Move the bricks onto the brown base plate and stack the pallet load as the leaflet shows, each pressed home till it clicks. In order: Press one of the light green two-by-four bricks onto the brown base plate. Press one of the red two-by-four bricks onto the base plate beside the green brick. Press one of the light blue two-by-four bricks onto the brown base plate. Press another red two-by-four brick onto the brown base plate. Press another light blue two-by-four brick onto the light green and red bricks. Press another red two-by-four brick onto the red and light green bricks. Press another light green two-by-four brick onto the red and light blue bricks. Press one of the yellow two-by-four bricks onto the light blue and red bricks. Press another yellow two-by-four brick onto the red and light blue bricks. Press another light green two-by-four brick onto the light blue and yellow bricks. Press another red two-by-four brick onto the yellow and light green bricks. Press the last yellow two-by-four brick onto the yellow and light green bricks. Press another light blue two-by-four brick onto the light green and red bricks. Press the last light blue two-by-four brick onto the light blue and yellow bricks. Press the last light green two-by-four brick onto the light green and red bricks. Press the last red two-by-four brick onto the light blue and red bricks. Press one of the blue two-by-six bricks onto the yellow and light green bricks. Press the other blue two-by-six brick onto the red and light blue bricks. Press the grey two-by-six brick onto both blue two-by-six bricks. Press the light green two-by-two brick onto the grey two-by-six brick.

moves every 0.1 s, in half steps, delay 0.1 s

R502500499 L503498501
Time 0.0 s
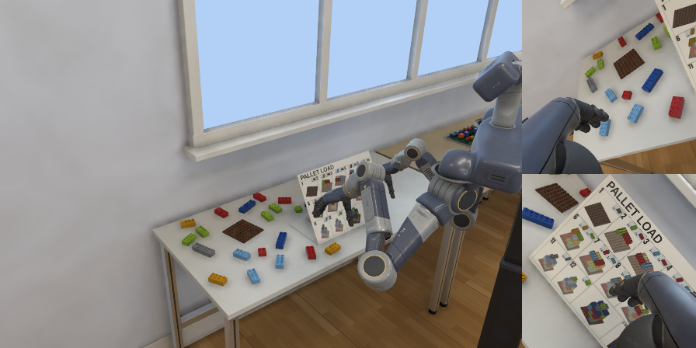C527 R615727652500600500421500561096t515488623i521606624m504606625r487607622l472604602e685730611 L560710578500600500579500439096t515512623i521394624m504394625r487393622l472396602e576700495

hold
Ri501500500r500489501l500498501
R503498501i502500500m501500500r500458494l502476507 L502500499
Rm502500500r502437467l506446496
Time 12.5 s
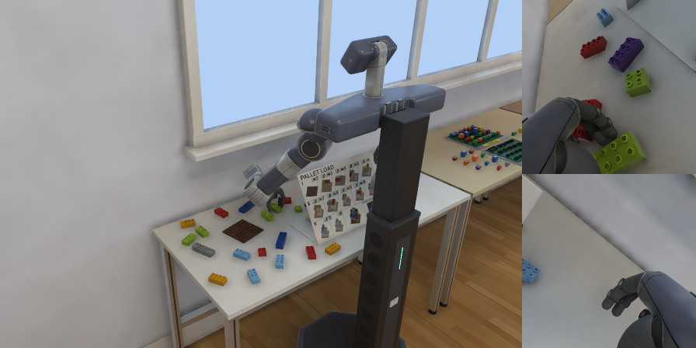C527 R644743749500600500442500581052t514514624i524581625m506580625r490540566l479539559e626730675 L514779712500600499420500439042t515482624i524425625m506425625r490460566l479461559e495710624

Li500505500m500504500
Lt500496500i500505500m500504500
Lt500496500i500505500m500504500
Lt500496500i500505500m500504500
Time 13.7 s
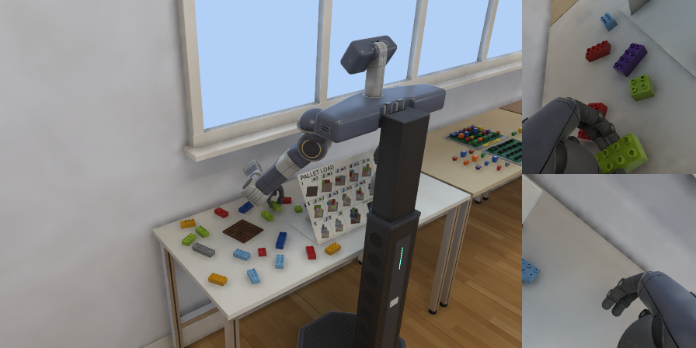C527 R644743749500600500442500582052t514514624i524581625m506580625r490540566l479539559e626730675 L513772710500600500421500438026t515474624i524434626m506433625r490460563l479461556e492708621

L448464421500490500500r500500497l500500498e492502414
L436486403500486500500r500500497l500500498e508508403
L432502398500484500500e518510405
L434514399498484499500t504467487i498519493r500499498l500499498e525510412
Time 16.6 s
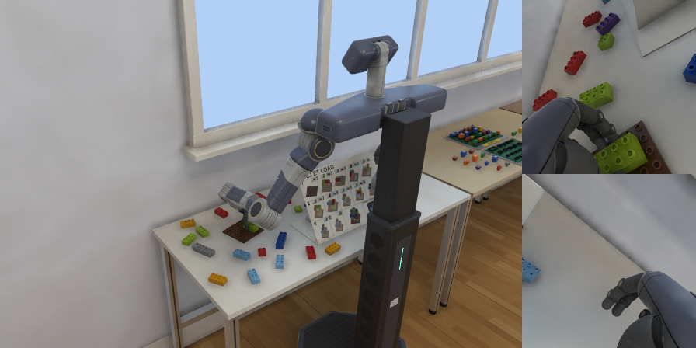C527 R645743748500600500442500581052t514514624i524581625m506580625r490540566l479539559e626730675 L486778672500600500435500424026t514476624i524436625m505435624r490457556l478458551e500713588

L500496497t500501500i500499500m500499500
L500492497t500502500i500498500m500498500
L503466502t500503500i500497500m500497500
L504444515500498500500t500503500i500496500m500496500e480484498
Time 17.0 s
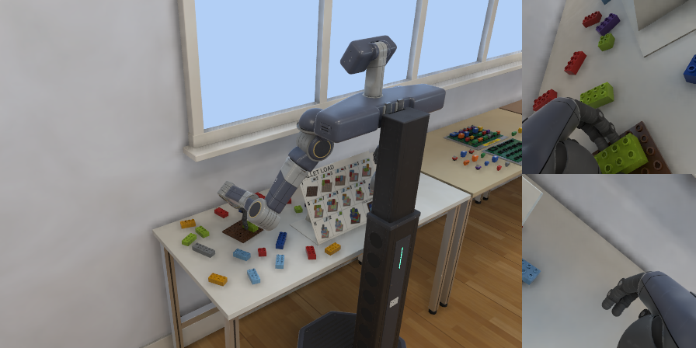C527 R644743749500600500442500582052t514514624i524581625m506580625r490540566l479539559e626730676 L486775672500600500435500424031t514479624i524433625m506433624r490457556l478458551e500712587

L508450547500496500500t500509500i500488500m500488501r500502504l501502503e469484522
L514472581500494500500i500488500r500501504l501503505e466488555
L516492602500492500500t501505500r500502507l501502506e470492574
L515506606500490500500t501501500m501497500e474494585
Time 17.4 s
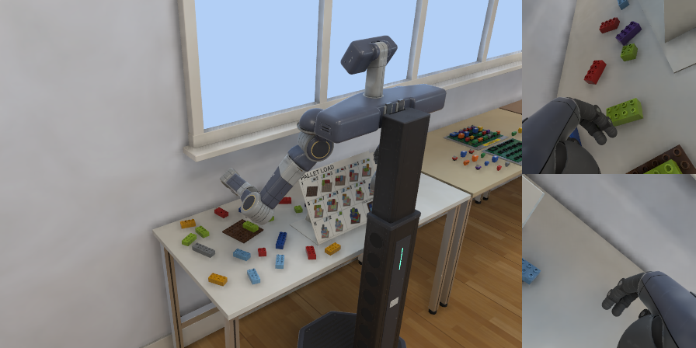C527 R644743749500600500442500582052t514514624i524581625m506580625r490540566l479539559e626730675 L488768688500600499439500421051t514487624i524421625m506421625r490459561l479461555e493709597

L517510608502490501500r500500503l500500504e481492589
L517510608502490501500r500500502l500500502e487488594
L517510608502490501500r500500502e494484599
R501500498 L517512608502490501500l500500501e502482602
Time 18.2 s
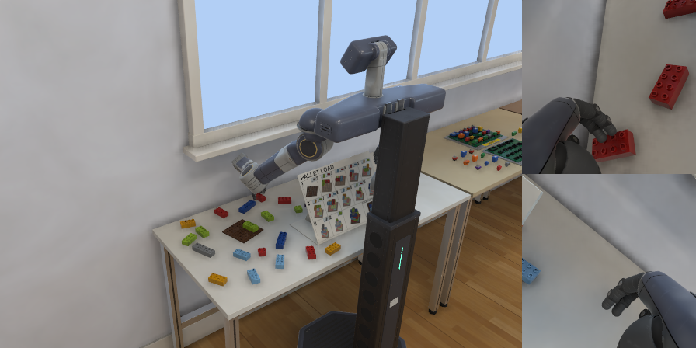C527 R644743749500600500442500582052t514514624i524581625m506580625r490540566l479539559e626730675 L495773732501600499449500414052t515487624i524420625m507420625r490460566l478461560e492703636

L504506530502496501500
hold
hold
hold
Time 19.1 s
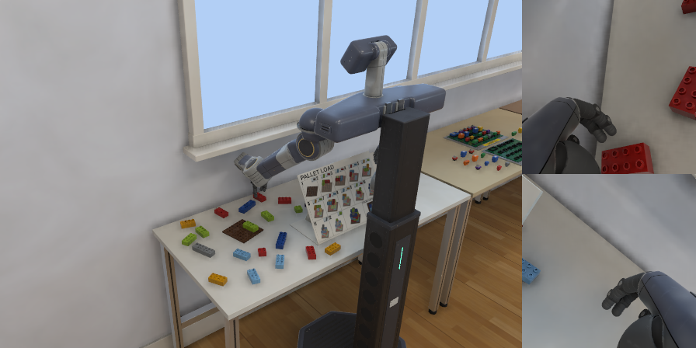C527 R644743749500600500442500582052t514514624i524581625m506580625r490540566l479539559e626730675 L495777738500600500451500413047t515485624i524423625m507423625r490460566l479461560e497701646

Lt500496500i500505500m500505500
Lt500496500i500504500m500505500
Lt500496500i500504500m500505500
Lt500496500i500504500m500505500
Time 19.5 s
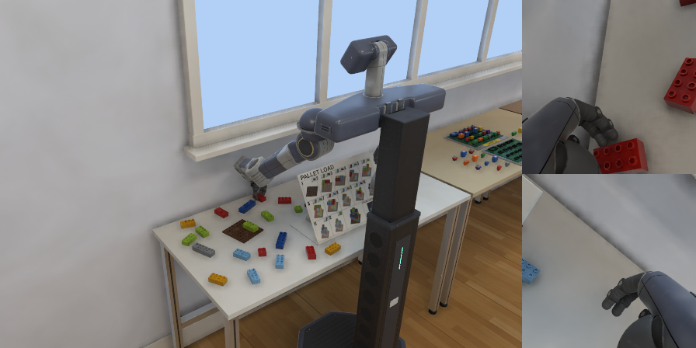C527 R644743749500600500442500582052t514514624i524581625m506580625r490540566l479539559e626730675 L495779738500600500451500413036t515480624i524428625m506429625r490460566l479461560e498701647

Lt500496500i500504500m500505500
L501498496500502500500t500501500i500504500m499500500
Li500504500m500499500
Li500504500
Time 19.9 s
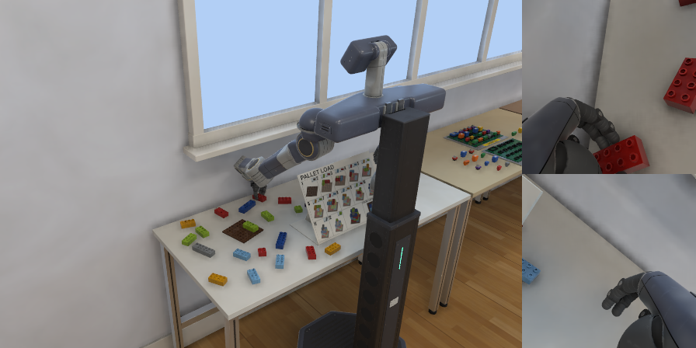C527 R644743749500600500442500582052t514514624i524581625m506580625r490540566l479539559e626730675 L495779738500600500450500413032t515479625i524434625m506431626r490460566l479461560e498701647

Li500505500
L503496495t500499500i500502500
L515478479t501486497i499504498m500506498r500500499l500500499
L530462458500496500500t502473493i498510497m499512496r500500497l500500497
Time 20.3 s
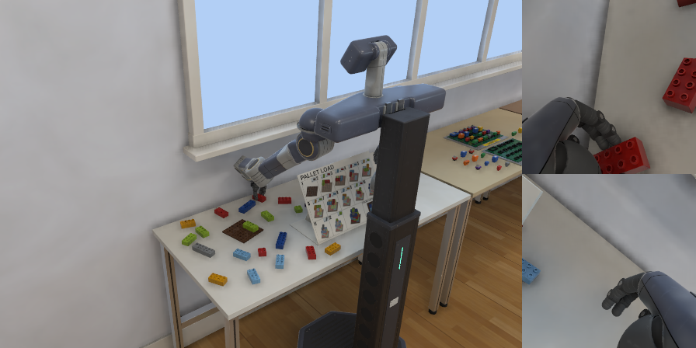C527 R644743749500600500442500582052t514514624i524581625m506580625r490540566l479539559e626730675 L496778737500600500450500413031t515480625i524436626m506431625r490460566l479461560e496702643

L536460439500484500500t503465488i497516494m499516494
L535468429500470500500t503468489i497517494r500500497l501500497e476522399
L530474430500460500500t503468488i497519493m499516493r500500497
L518478439498450499500m500515494l501499498
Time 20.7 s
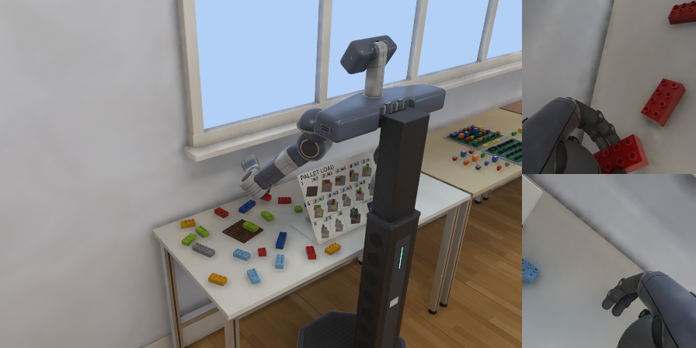C527 R644743748500600500442500581052t514514624i524581625m506580625r490540566l479539559e626731676 L503771724499600500465500406026t515476624i523436625m506433625r490460562l479461556e491708621

L506482446500444497500r500500497l500500498
L499486446500442497500
L492486438498442499500r500499497l500500498
L484488430499442502500
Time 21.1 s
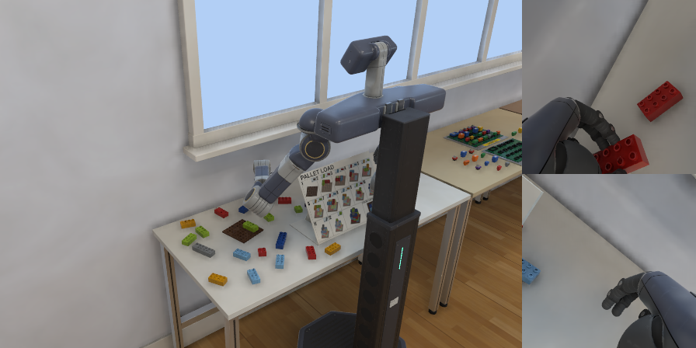C527 R644743749500600500442500582052t514514624i524581625m506580625r490540566l479539559e626731676 L504767711501600501507501400026t515475624i523436625m507433625r490460559l479461554e501717605

L473490417499440502500e582538436
L460492403497440500500r500499499l500499499e560516430
L452494395497444500500e545502426
L449494393498450499500e523486423
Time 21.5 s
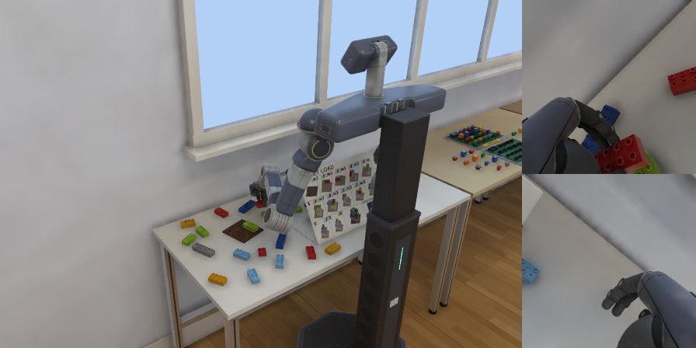C527 R644743749500600500442500582052t514514624i524581625m506580625r490540566l479539559e626730675 L497764693500600501550501413026t515475624i523436625m507433625r490459557l478460552e516722589

L447492391498454499500r500499499l500499499e479458419
L444492389496458499500e447432416
L445504398496462499500e442424427
L452522412497468498500e452428444
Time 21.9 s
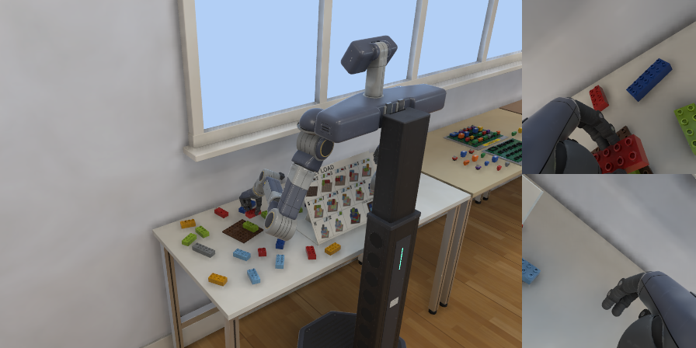C527 R644743749500600500442500581052t514514624i524581625m506580625r490540566l479539559e626730676 L485762670499600501576501435026t515475624i523436625m507433625r490458556l478458551e509710571

L468540438498478499500e461444468
L485552470e463464493
L497546490497498500500e471484509
L500528497e489498509
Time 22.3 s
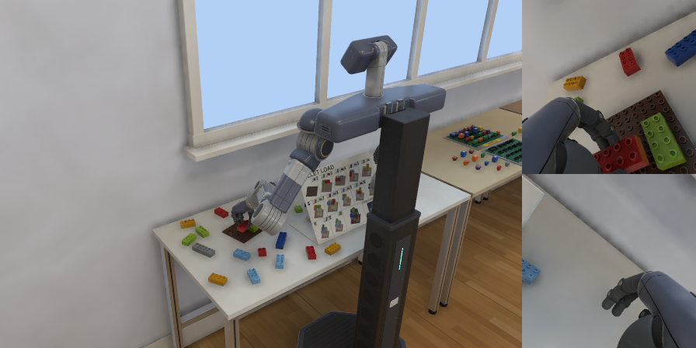C527 R644743748500600500442500581052t514514624i524581625m506580625r490540566l479539559e626730675 L479772659500600501584500446026t515475624i523436625m507433625r490458556l478458551e502701567

L501514498e498502503
Le500502500
hold
hold
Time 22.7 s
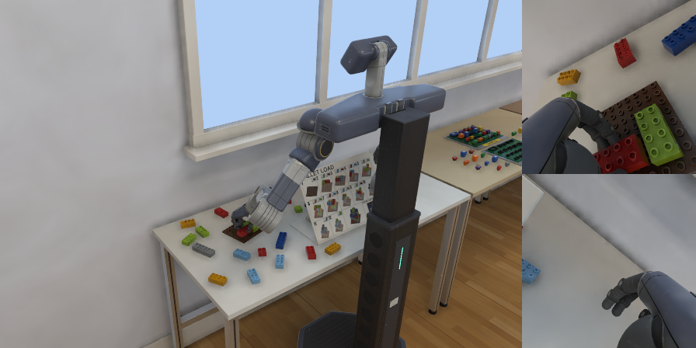C527 R644743749500600500442500581052t514514624i524581625m506580625r490540566l479539559e626730675 L479775659500600500584500446026t515475624i523436625m507433625r490458556l478458551e502702568

hold
L506502502503502500500
L509506504506502502500
L508506503504502501500e498498499
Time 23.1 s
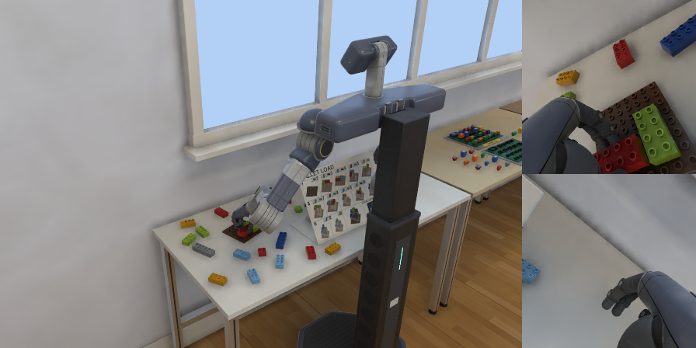C527 R644743749500600500442500582052t514514624i524581625m506580625r490540566l479539559e626730676 L479775659500600501584501445026t515475624i523436625m507433625r490458556l478458551e502702568

L504504501e485490504
L501506498e484490506
L501510498e488494506
Le494496505
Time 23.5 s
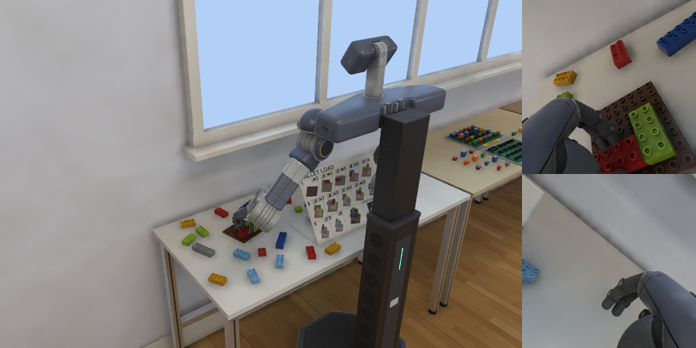C527 R644743749500600500442500582052t514514624i524581625m506580625r490540566l479539559e626730676 L480777660500600503583502445026t515476624i523436625m507434625r490458556l478458551e500700568

L501506498
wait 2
L501502498t501483496i499509498m499508498
L501500498t500500501i500501500m500501500
L501498498t500502500i500499500m500499500
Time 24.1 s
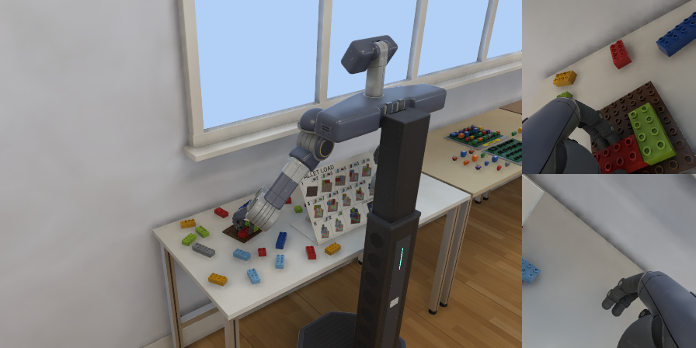C527 R644743749500600500442500581052t514514624i524581625m506580625r490540566l479539559e626730675 L480776660500600502583502445027t515476624i524435626m507433625r490458556l478458551e499700569

L501496498t500502500i500497500m500497500
L501480498t500502499i500496499m500496499
L501464498499500502500t500506500i500491500m500492500r500501502l500501501
L496470502497500500500t500509500i500487500m500490500r500503503l501503503
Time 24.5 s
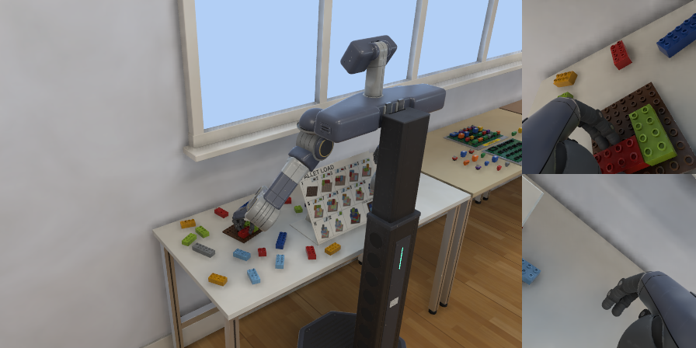C527 R644743749500600500442500581052t514514624i524581625m506580625r490540566l479539559e626730675 L480775660500600502583501444033t515479624i524433625m507430625r490458556l478458551e499699568

L489484509t500507500r500501506l501502505
L477494518498500499500t500503500r500501504
L469502522r500500503l500500502
L477510515r500500502l500500502
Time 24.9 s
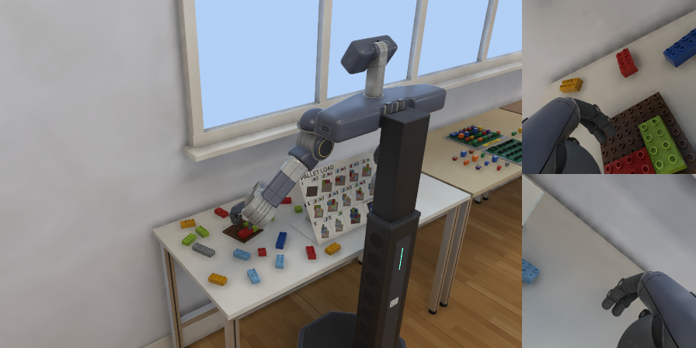C527 R644743749500600500442500582052t514514624i524581625m506580625r490540566l479539559e626730675 L476771663500600501583500445052t515487624i524420625m507420625r490460562l479461556e495698572

L491516506499500502500r500500502
L499520502r500500502l500500502
L503524500r500500502
L502534497r500500502l500500502e504510505
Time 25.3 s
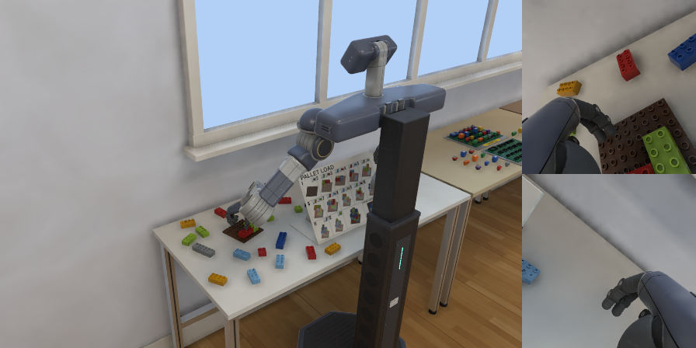C527 R645743748500600500442500582052t514514624i524581625m506580625r490540566l479539559e626730675 L474773664500600500583500445054t513489624i524420625m507420625r490460564l478461558e494699574

L498538496t503497501
L497540493t505496501l501500501
hold
Lt505497501
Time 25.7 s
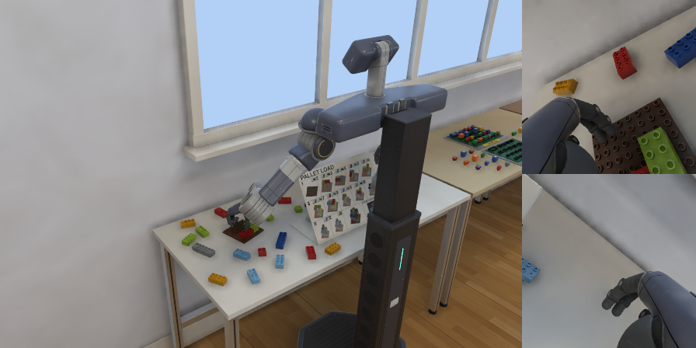C527 R645743748500600500442500581052t514514624i524581625m506580625r490540566l479539559e626730675 L474775665502600499583498444053t513488623i524420625m507420625r490460566l479461560e493698575

hold
L499526494t505497502
L499506494t506497502
L496482492
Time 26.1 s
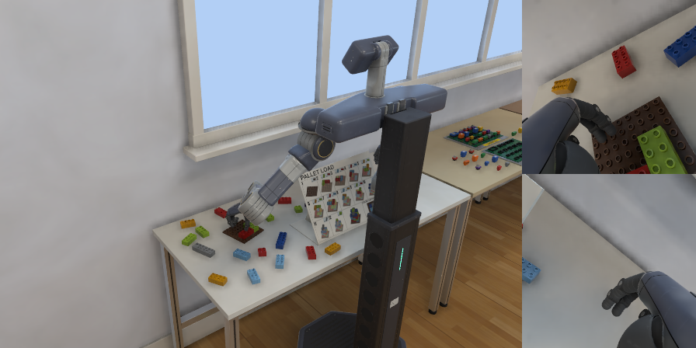C527 R645743748500600500442500581052t514514624i524581625m506580625r490540566l479539559e626730675 L474774664502600498583497444051t514486625i524420625m507420625r490460566l479461560e493698575

L485460477
L472442453t499500500
L463434435t497502499
L454432426t497502499e498410437
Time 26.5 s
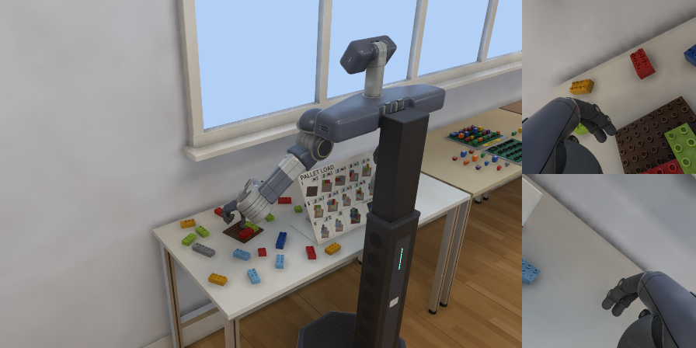C527 R644743749500600500442500582052t514514624i524581625m506580625r490540566l479539559e626730675 L468764655500600500583500445051t517485625i524420625m507420625r490460566l479461560e493689565

L449434423e502400442
L448440424e509400450
L450456428e514414459
L457472433e514424470
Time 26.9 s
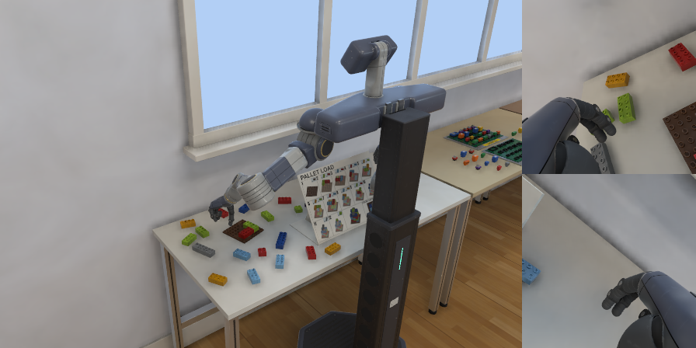C527 R644743749500600500442500582052t514514624i524581625m506580625r490540566l479539559e626730675 L458752641500600500583500445052t515487624i524420625m507420625r490460566l479461560e494672556

L464488440
L469498451
L482500473
hold
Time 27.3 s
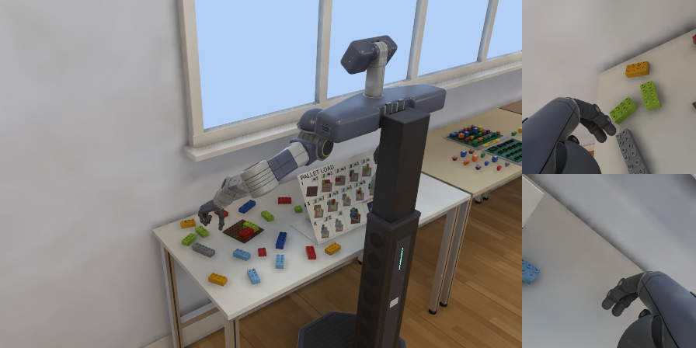C527 R644743748500600500442500582052t514514624i524581625m506580625r490540566l479539559e626730675 L449750629500600500583500444052t515487624i524420625m507420625r490460566l479461560e497658551

hold
L503500500
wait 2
L504500498
hold
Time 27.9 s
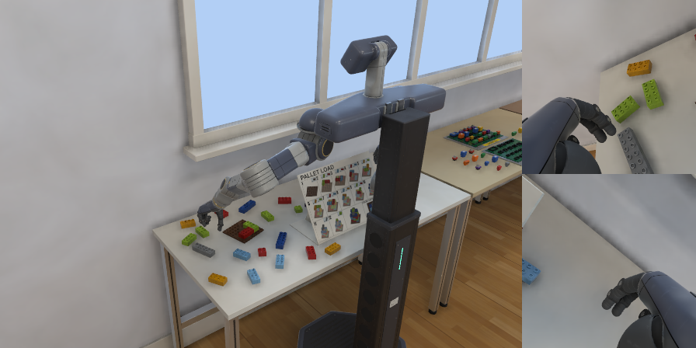C527 R644743749500600500442500582052t514514624i524581625m506580625r490540566l479539559e626730675 L450750629500600500583500445052t515487624i524420625m507420625r490460566l479461560e497659551

hold
hold
B500498501
B499491504
B497482509
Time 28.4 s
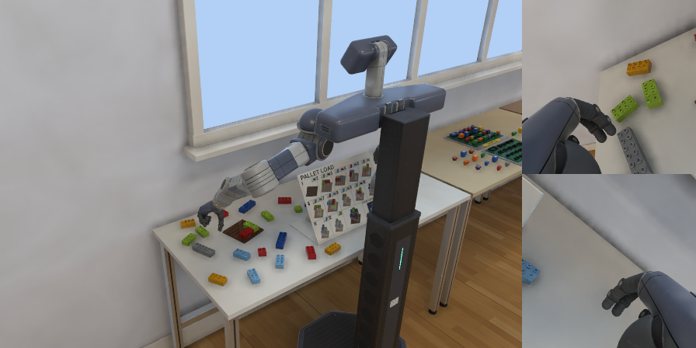C527 R644743749500600500442500581052t515514624i524581625m506580625r490540566l479539559e627730676 L450750628500600500584500445052t515487624i524420625m507420625r490460566l479461560e498659551

B495473513
B494464517
B493455520
B493449524
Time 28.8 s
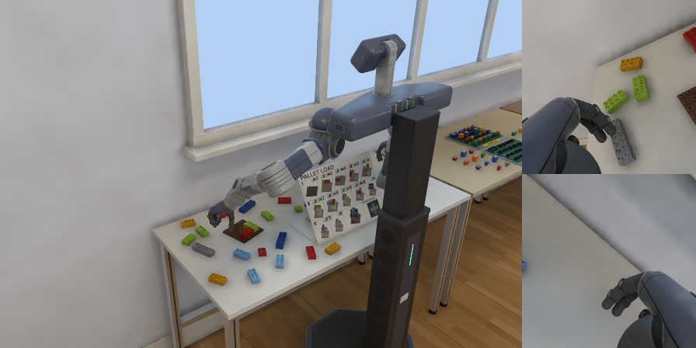C527 R652743758500600500438500578052t515514624i524581625m506580625r490540566l479539559e638730685 L465750628500600500586500449052t515487624i524420625m507420625r490460566l479461560e516659553

B492444527
B492439529
B491435530
B491434531
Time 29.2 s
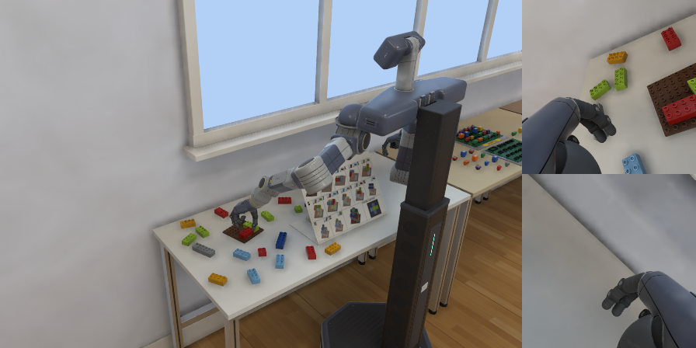C527 R664743776500600500431500572052t515514624i524581625m506580625r490540566l479539559e656730701 L488750629500600500590500457052t515487624i524420625m507420625r490460566l479461560e546659559

B491433532
B491434531
B491436530
B492440528
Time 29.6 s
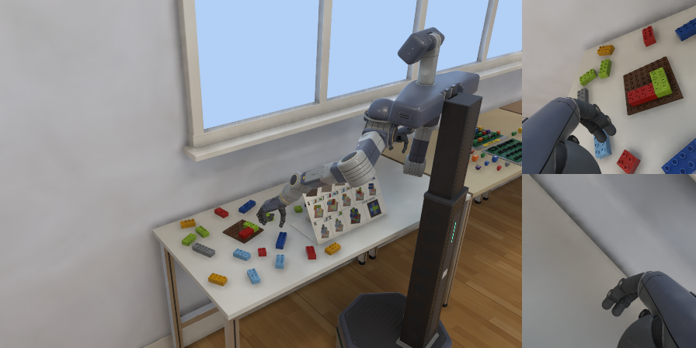C527 R675743796500600500424500565052t515514624i524581625m506580625r490540566l479539559e674730720 L515750633500600500594500466052t515487624i524420625m507420625r490460566l479461560e579659569

B492445526
B493451524
B494458520
B495466516
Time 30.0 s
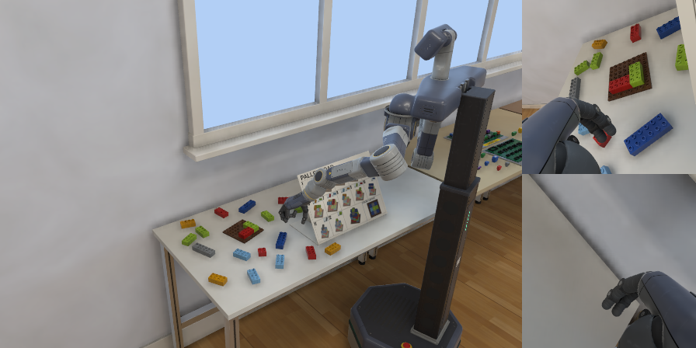C527 R682743812500600500420500560052t515514624i524581625m506580625r490540566l479539559e687730736 L534750638500600500596500473052t515487624i524420625m507420625r490460566l479461560e602659578

B496475512
B497484508
hold
hold
